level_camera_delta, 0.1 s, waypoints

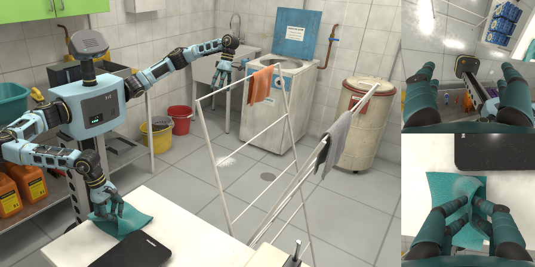R -286 787 841, 31 94 -9, -59 12 -80, 0, tips 18 -6 131, 19 10 131, -19 12 130, -19 -1 129. L 108 546 1483, -19 94 -28, -40 -33 -85, 112, tips 19 66 131, 19 -66 131, -19 -66 131, -19 66 131. Camera 1701, 1 48 88, 100 -2 0

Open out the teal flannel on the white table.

R501502497526489479501t500514493i500478490m500484492r500515491 L500500500501501499500
